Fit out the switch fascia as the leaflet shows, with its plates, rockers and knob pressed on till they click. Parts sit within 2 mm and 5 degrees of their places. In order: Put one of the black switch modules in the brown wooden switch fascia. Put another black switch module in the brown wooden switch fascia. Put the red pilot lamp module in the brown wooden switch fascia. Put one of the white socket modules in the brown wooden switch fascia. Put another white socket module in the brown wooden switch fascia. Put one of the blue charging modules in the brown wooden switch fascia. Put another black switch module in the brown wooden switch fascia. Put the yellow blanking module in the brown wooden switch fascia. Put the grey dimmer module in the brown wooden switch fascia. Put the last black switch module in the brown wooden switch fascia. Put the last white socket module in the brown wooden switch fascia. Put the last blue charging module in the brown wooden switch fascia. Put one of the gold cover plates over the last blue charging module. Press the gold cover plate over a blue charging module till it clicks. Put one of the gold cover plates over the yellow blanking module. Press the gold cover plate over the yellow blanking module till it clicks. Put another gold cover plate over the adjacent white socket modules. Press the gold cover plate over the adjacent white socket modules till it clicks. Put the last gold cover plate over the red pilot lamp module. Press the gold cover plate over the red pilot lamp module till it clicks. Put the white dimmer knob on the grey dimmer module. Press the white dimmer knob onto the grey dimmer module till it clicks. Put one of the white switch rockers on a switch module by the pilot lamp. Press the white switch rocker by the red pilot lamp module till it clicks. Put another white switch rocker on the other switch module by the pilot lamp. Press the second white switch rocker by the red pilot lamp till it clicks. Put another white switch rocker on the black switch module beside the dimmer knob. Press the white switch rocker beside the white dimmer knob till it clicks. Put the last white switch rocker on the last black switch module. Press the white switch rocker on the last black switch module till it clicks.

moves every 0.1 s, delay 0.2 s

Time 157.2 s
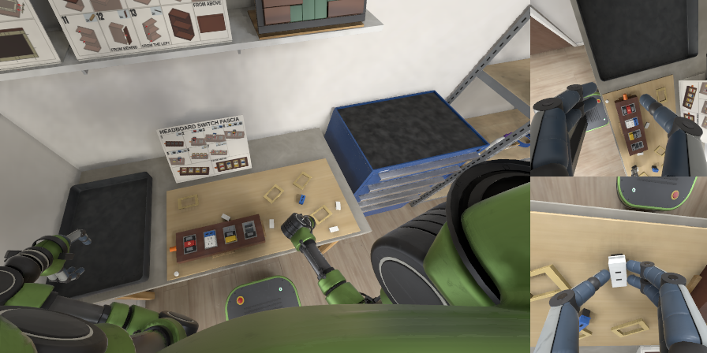C559 R537740322493599511409498460021t500480645i512518647m488519647e560653237 L368657280481597516510486598059t500539645i512462647m488462646e443656232 E486559

R500484499500499500500t500509497i500491497
R498471500499495500500t500508498i500492498m500493498
R495462500499489500500t500507498i500493498
R486461501498482499500m500494498
R475466502498477499500t500506498i500494498m500495498
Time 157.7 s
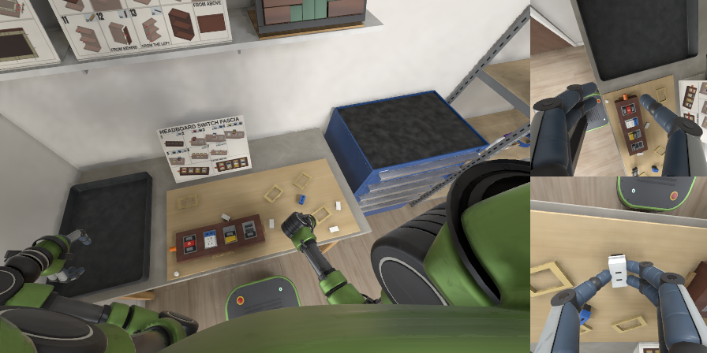C559 R537735322492599511409498458018t500482645i512517646m488517646e561652235 L368657280481597516510486598059t500539645i512462647m488462646e443656232 E486559

R460477504497471498500t500505499i500495499m500496499
R450487505497466498500t500504499i500496499
R443494506497461497500
R440498506497458497500t500504499m500497499
R438499506498456496500t500503499i500497499m500498499
